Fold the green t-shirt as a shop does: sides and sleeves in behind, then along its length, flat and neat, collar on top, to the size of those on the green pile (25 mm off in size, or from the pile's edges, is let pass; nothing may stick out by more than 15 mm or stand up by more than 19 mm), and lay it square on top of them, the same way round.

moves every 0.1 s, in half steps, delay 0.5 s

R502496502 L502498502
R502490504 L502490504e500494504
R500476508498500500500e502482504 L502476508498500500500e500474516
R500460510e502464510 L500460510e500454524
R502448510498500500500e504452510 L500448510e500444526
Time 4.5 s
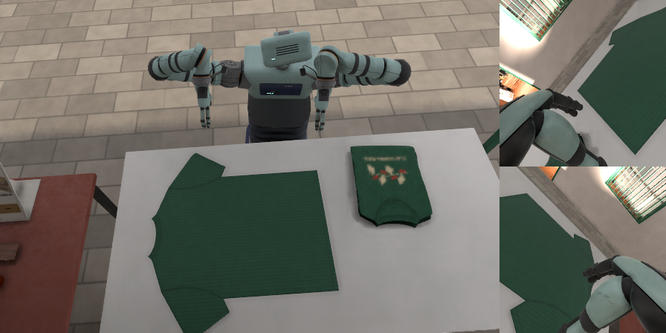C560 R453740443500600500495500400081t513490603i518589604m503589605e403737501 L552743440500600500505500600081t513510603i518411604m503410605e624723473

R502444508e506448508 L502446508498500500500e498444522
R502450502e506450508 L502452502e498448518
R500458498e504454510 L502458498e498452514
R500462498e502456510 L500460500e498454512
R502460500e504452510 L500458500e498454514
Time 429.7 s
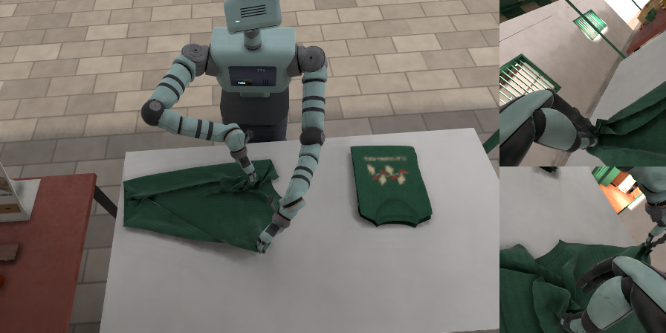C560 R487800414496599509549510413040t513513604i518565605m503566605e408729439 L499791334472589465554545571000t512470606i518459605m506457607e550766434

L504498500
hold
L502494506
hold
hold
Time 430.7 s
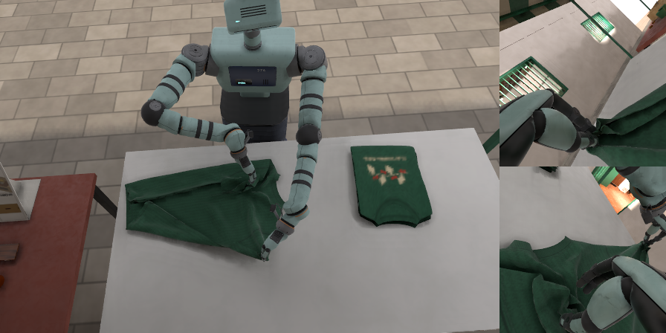C560 R487800414496599509549510413040t513513604i518565605m503566605e408729439 L501793328471587459551550570000t512469606i518459605m506457607e545760432

R502510492504512502500t500503500i500498500
R502512490504516502500t500508499i500494499m500497500
R502512488504516504500t500503500i500498500m500499500
R502512490504514504500t500499500i500501500
R502512490502514502500
R504512490502516502500
R502510492504514502500
R502504496502508500500
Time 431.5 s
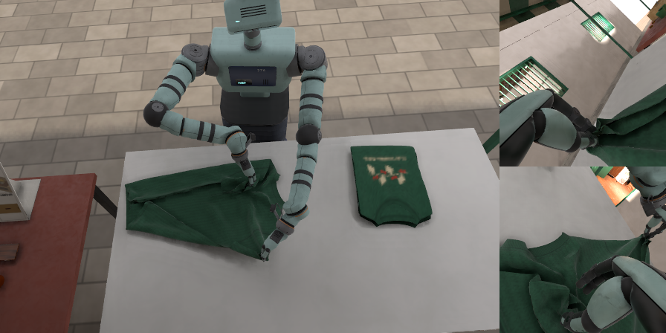C560 R488803412495599512542513410036t513516604i518563605m504565605e410730438 L501793328471587459551550570000t512469606i518459605m506457607e545760432

R500500500
hold
hold
R502504502496494498500
R506510500492486496500
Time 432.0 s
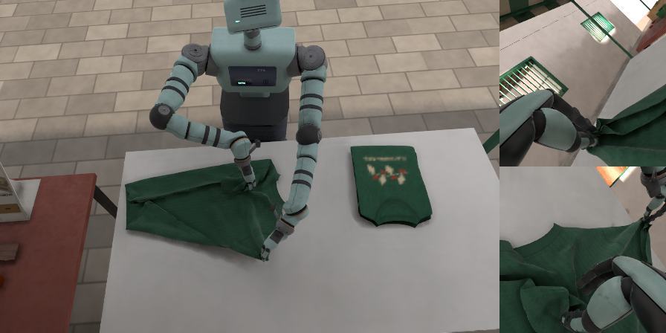C560 R488807409495598517528518406036t513515604i518564605m504564605e415732437 L501793328471587459551550570000t512469606i518459605m506457607e545760432

R506514500490484496500
R504514502490484496500
R504512502490484496500
R506512502488484494500
R504514504490482494500
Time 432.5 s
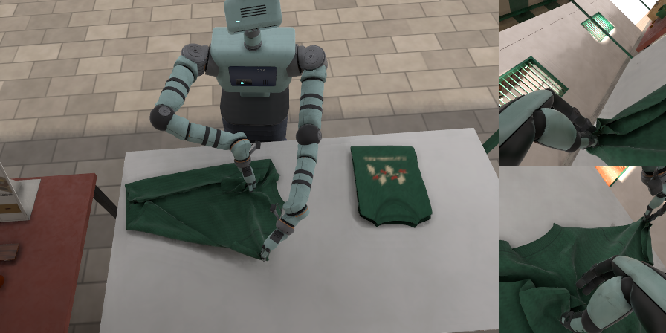C560 R489808408496599515530515406036t513515604i518564605m504564605e415733437 L501793328471587459551550570000t512469606i518459605m506457607e545760432

R502514504490482494500
R502512502490484494500e490516504
R500512502490486496500
R500506502494492498500
hold
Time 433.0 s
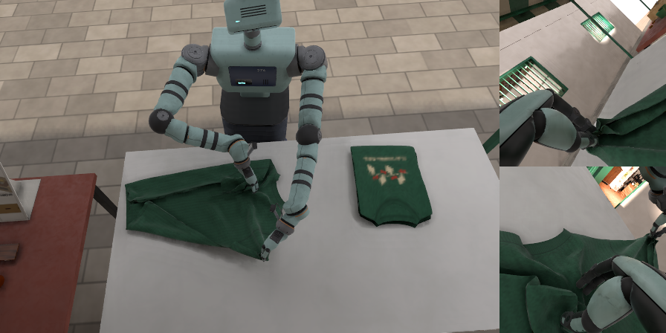C560 R490812408498600504545505411036t513515604i518564605m504564605e412739438 L501793328471587459551550570000t512469606i518459605m506457607e545760432

hold
hold
Rt500504500i500496500m500496500
R500498504t500505500i500495500m500495500
R498498504
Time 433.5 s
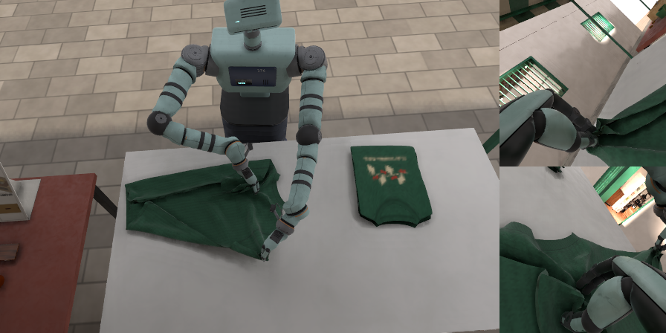C560 R490816407501600497556497417037t513515604i518564605m504564605e409743439 L501793328471587459551550570000t512469606i518459605m506457607e545760432

R498498504t500504500i500495500m500495500
Rt500504500i500495500m500495500
R500498504i500495500
Rt499504500i500495500m500495500
R500498504t499504500i500495500m500495500
R498498504t500504500i500495500m500495500
Rt500504500i500495500m500495500
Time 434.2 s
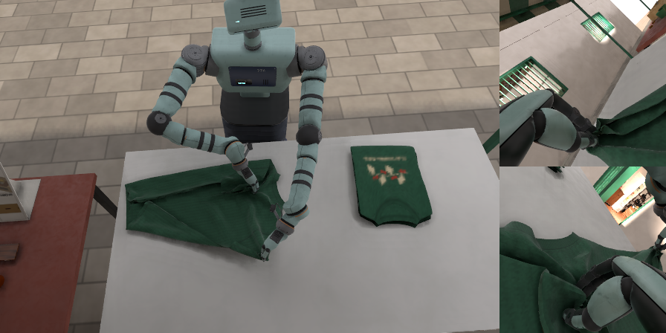C560 R490816408501600497556497417027t513520604i518559605m504559605e409743439 L501793328471587459551550570000t512469606i518459605m506457607e545760432

R500498504t500505500i500495500m500495500
R500498504t500505500i500494500m500495500
Rt500505500i500494500m500495500
R498496504t500505500i500494500m500495500
Rt500505500i500493499m500495500
